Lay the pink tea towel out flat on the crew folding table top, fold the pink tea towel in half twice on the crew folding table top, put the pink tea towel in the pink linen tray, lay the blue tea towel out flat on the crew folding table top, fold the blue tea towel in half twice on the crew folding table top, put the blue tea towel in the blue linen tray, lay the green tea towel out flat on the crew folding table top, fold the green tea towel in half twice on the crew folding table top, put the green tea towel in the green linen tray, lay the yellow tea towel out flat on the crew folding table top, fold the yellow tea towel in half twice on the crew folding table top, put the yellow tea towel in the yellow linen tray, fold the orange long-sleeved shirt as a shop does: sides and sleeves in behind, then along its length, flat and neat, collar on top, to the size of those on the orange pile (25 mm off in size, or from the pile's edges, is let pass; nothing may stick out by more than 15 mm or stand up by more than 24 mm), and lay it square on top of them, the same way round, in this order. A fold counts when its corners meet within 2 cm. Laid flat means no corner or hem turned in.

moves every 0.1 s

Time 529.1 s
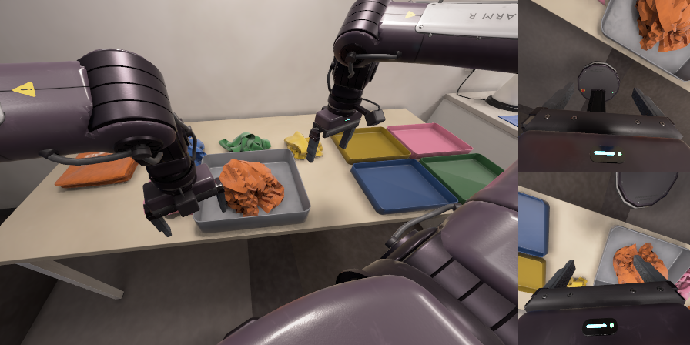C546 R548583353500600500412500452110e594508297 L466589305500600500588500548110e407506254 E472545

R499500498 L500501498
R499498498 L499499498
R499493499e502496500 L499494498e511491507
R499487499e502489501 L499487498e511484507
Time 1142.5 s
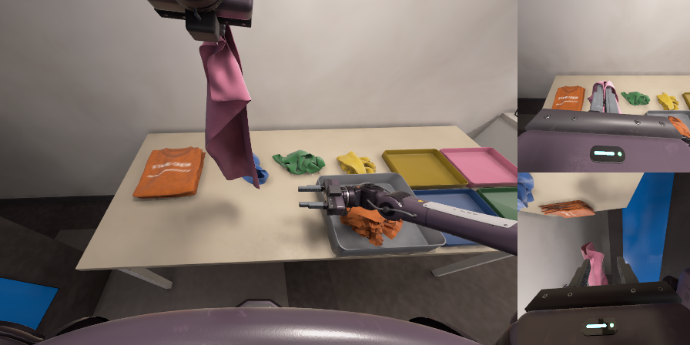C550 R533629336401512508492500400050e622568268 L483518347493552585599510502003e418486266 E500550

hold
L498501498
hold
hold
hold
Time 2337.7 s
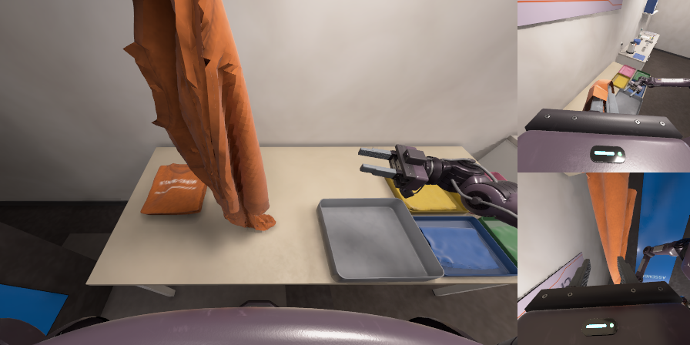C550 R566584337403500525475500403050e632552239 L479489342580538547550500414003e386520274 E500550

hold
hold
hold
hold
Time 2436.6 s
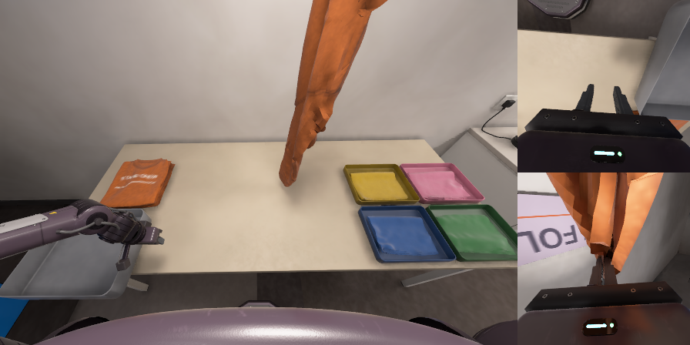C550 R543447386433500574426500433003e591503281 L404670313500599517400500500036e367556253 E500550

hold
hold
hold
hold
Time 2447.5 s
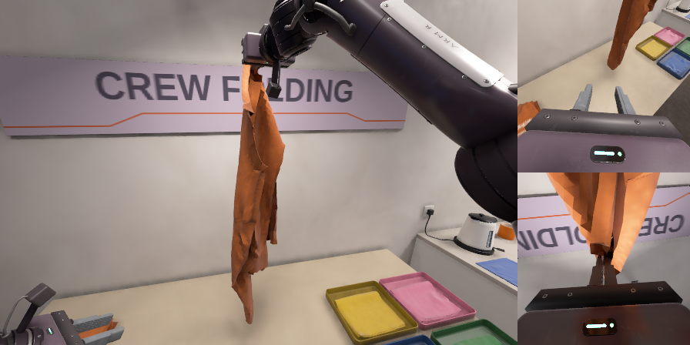C515 R497459392468500595405500468003e562507290 L421603327541557571586503449042e367562204 E490515

R497499498501507500500 L520478513504497492500
R497499498501509500500 L527473516507500493500
R498500499500510500500 L531470518508502494495
R498500499500510500500 L532467519509503495500
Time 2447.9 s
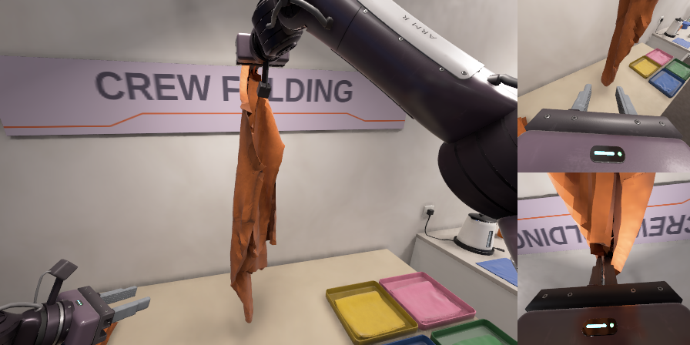C515 R496459392481500598402500481003e556505289 L434590335546545576586499449045e366562212 E490515

R498499498500510500500 L533466518509502495500
R499499497501511500500 L533467517509502494500e500494539
R499499497501510500500e486497496 L532470516509503494500e502493539
R499499497500509500500e484499495 L528473514508502495500
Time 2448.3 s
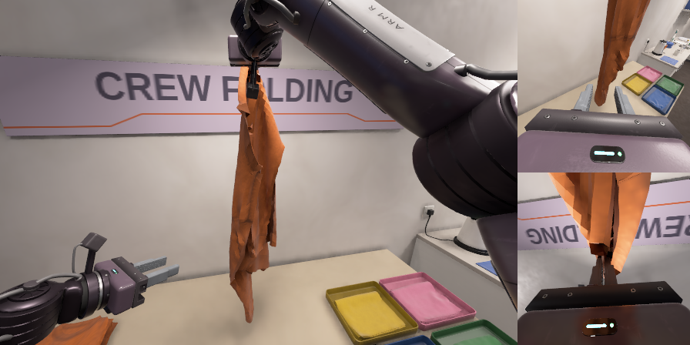C515 R497459392496500600400500496003e547503287 L449576344552531579584499445040e366560224 E490515

R498499497500507500500 L521480509506501497500
R497499497501504500500 L513487505504501498500
R498499497501502500500 L505494501
hold
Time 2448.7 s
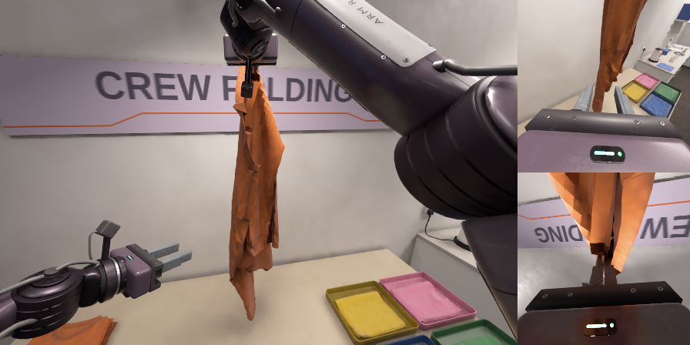C515 R497459392501500600400500501003e541503285 L454571346553526580583500445040e366559230 E490515

hold
hold
hold
hold
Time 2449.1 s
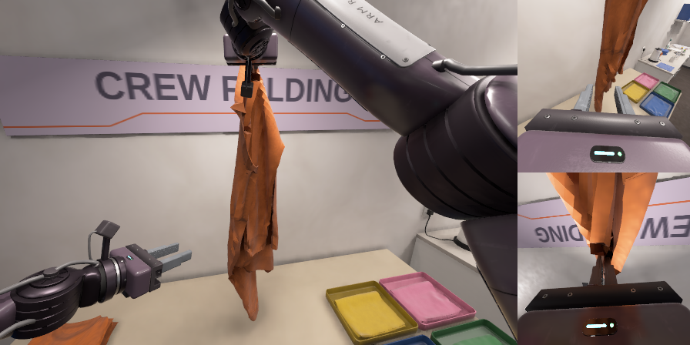C515 R497459392501500600400500501003e541503285 L454571346553526580583500445040e366559230 E490515

hold
hold
L499501498
hold
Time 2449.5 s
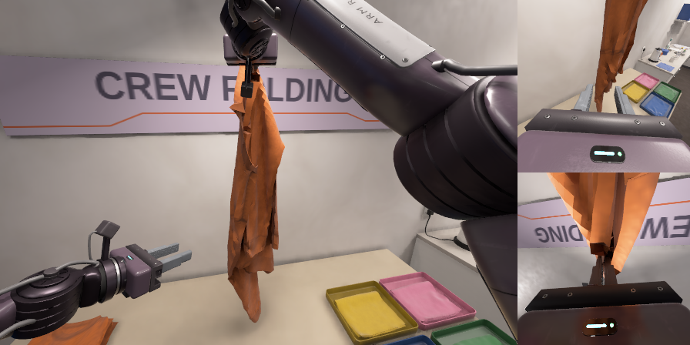C515 R497459392501500600400500501003e541503285 L454571346553526580583500445040e366559230 E490515

hold
hold
hold
hold
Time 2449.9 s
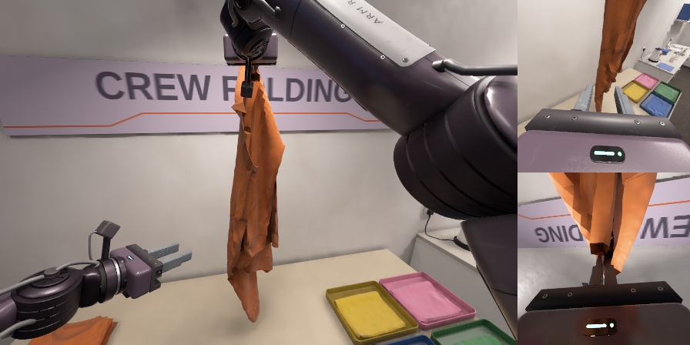C515 R497459392501500600400500501003e541503285 L454571346553526580583500445040e366559230 E490515

hold
hold
hold
hold
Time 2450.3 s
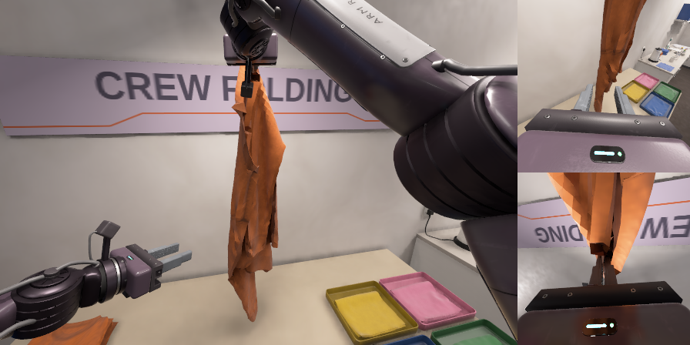C515 R497459392501500600400500501003e541503285 L454571346553526580583500445040e366559230 E490515

hold
hold
hold
hold
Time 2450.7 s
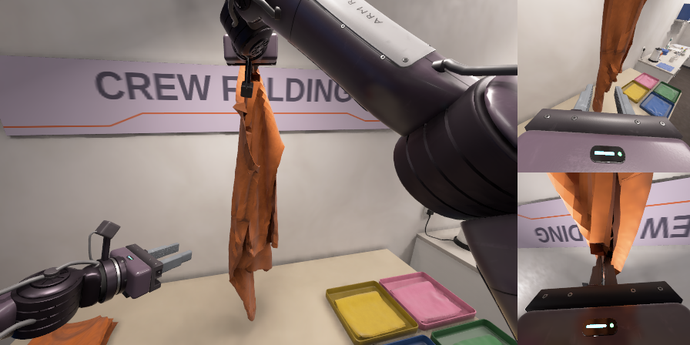C515 R497459392501500600400500501003e541503285 L454571346553526580583500445040e366559230 E490515

hold
hold
hold
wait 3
L501499498500499500504
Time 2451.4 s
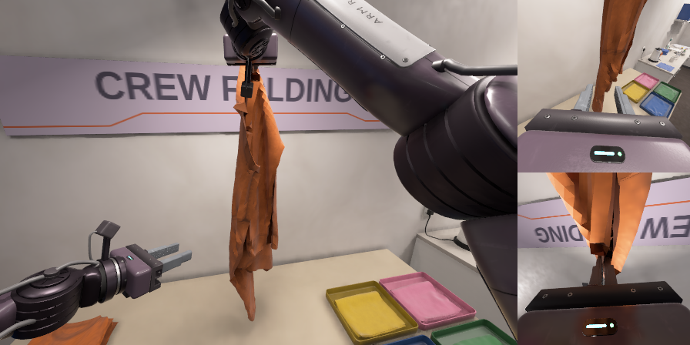C515 R497459392501500600400500501003e541503285 L454571346553526580583500445040e366559230 E490515

L505496499500496500506
L512492500498493501500
L517488501497490501511
L520486501497488501500
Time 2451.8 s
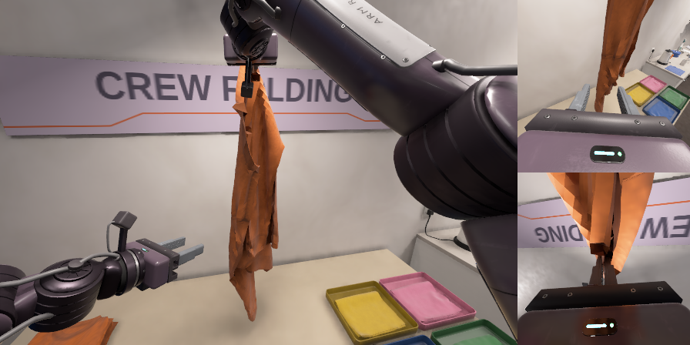C515 R497459392501500600400500501003e541503285 L461567347543529585589499455051e368557238 E490515

L522487501497487502504
L522488502496487502500
L520491505496488501500e537465556
L520495511497489501500
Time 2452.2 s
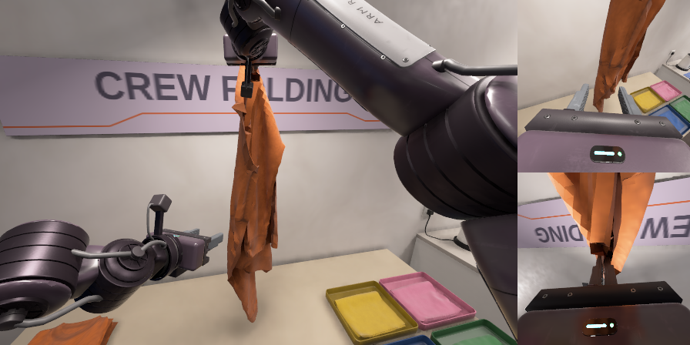C515 R497459392501500600400500501003e541503285 L471562350526535590596499472055e377546257 E490515

L521499516497490501505
L522502519497490501500
L521503520497490501500
L520502518497491500500e555481535
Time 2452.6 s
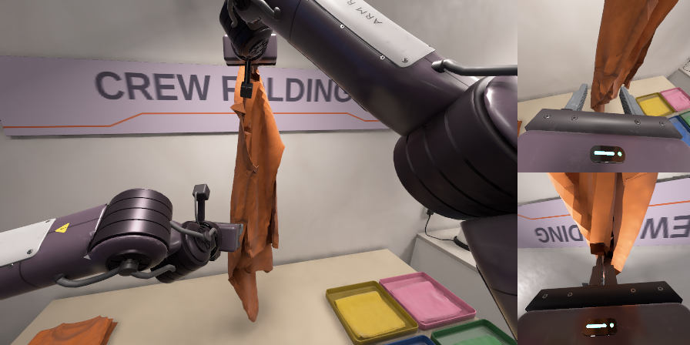C515 R496459392501500600400500501003e541503285 L481562359512539591599500487060e394538274 E490515

L518502516497492500500e552483528
L513502511498494500500
L507501506499496500505
L502501502
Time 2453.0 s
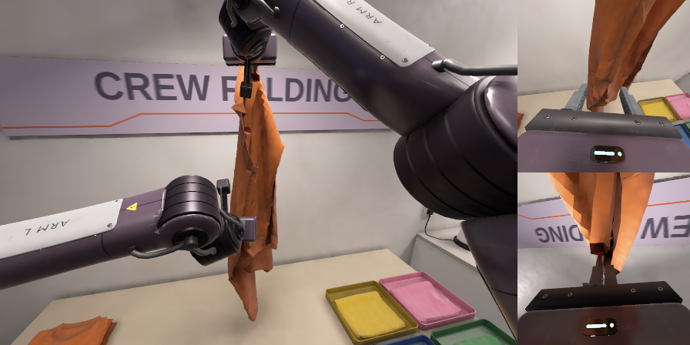C515 R496459392501500600400500501003e540503285 L486563364505542591600500495060e407534281 E490515

hold
hold
L498500498500500500497
hold
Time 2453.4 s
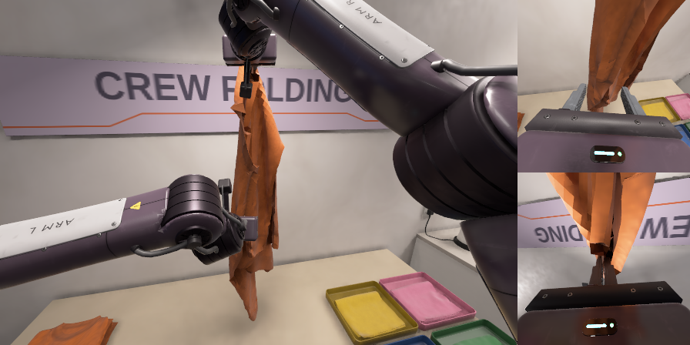C515 R496459392501500600400500501003e541503285 L486563364504542591600500495065e408533281 E490515

L499500498
L499501498500500500507
L498501498
hold
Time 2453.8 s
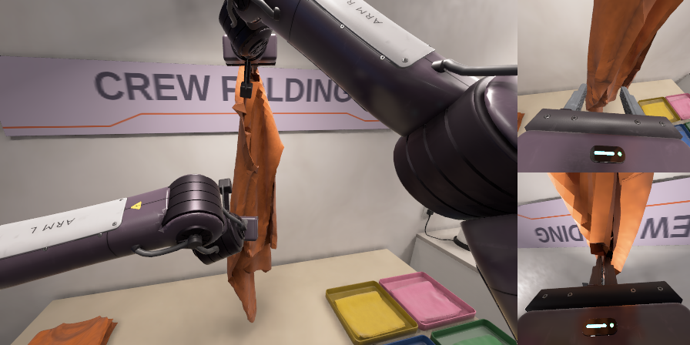C515 R496459392501500600400500501003e541503285 L486563364504542590600500495062e408533281 E490515

hold
L498500498
L498499498
hold
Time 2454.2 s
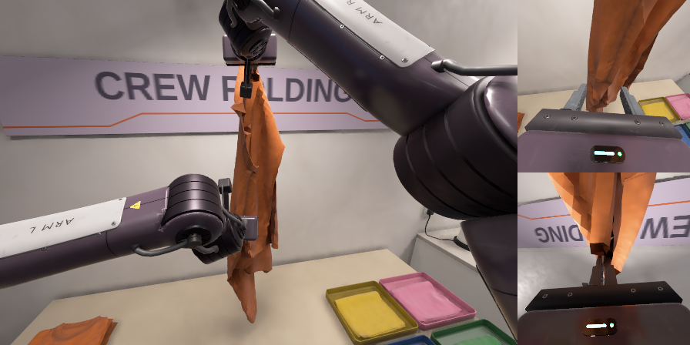C515 R496459392501500600400500501003e541503285 L486563364504542590600500495062e408533281 E490515

R499499498 L498499498
hold
hold
hold
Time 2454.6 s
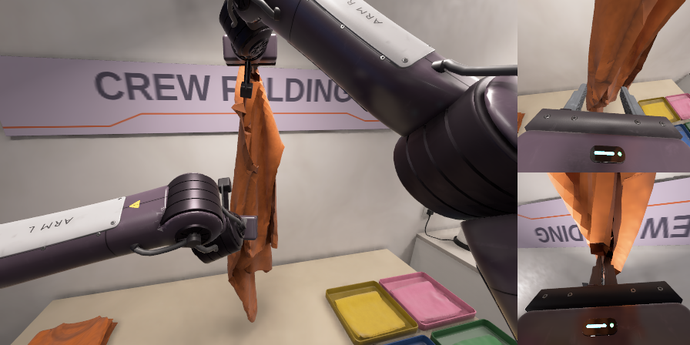C515 R496459392501500600400500501003e541503285 L486563364504542590600500495062e408533281 E490515

hold
hold
hold
hold
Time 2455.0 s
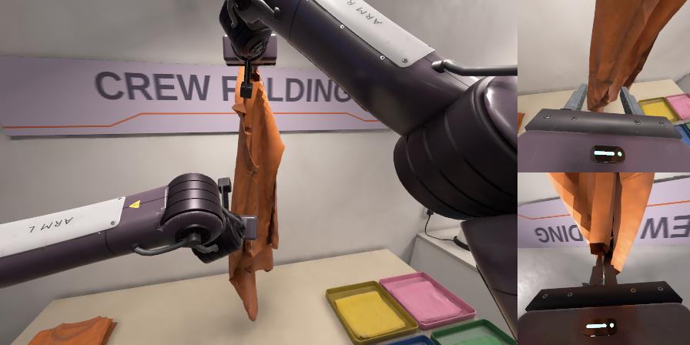C515 R496459392501500600400500501003e541503285 L486563364504542590600500495062e408533281 E490515

hold
hold
hold
hold
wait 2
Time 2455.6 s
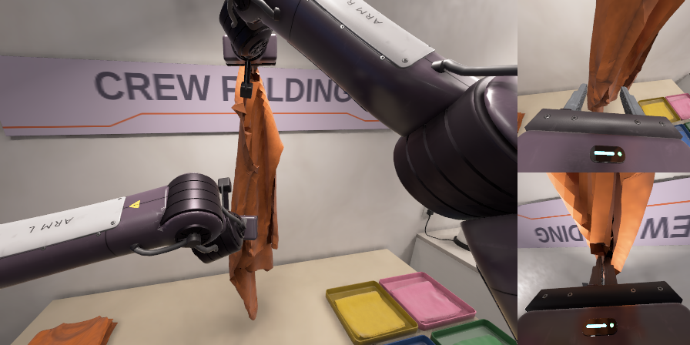C515 R496459392501500600400500501003e541503285 L486563364504542590600500495062e408533281 E490515

hold
hold
hold
hold
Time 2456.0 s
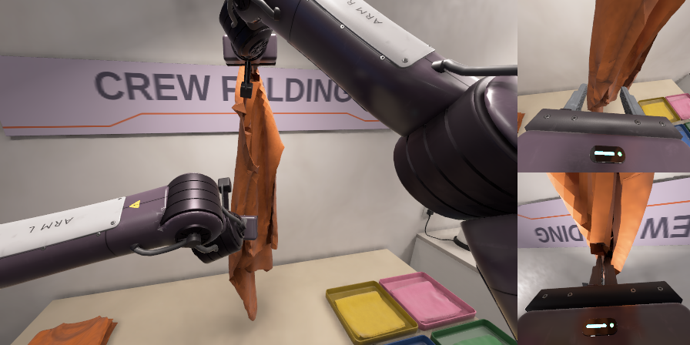C515 R496459392501500600400500501003e541503285 L486563364504542590600500495062e408533281 E490515

hold
hold
hold
hold
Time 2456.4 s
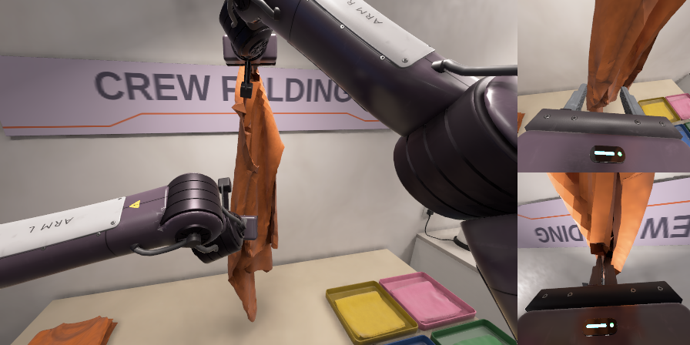C515 R496459392501500600400500501003e541503285 L486563364504542590600500495062e408533281 E490515

hold
hold
hold
hold
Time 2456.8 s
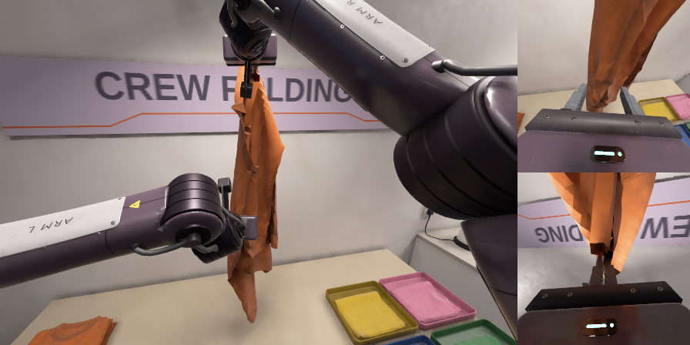C515 R496459392501500600400500501003e541503285 L486563364504542590600500495062e408533281 E490515

hold
hold
L498502500
L499504503500500500497
L499506508500500500507
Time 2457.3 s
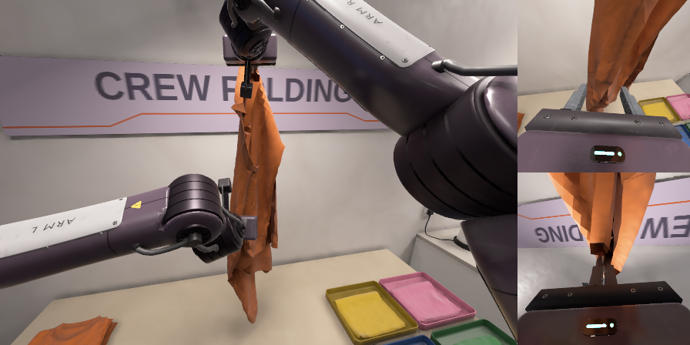C515 R496459392501500600400500501003e541503285 L486563365504542590600500495062e408534282 E490515

L499507512500500500505
L499509514
L500510515500500499490
L499509514501500499495
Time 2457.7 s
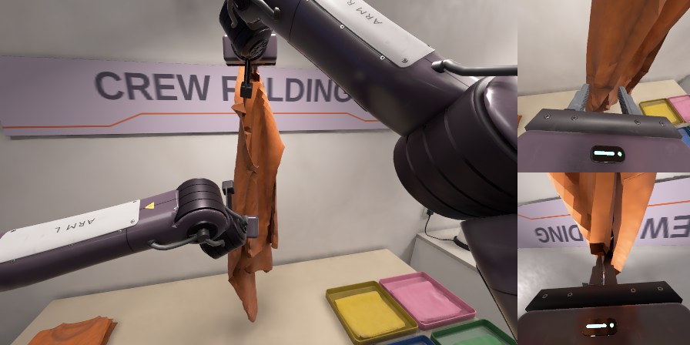C515 R496460392501500600400500501003e541503285 L487567372504543590600500496052e409537283 E490515

L498508512
L498506508
L499504504
L499502501
